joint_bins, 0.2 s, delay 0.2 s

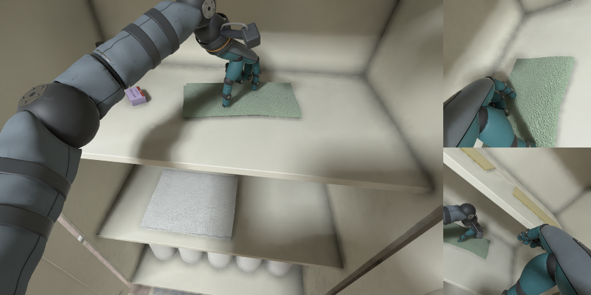R joints 169 16 -87 76 107 -109 63, 291 -35 1314, 32 -8 -94, 94 -6 33, 96, tips 15 -12 123, 21 106 124, 4 106 125, -13 107 122, -28 104 102. L joints 96 14 -74 50 85 -71 -2, 609 27 974, 0 0 -100, -78 62 0, 57, tips 15 3 124, 15 -96 125, 6 -44 74, -10 -40 66, -21 -39 60. Torso joints 620. Camera 135 11 1263, 70 9 -71, 13 -99 0

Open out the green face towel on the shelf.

128 128 128 128 128 128 128 255 128 128 128 128 128 128 128 128 128 128 128 128 128 128 128 131 133 121 151 111 124 176 153 128 128 128 128 128 128 128 128 128 128 128 128 128 128 128 128
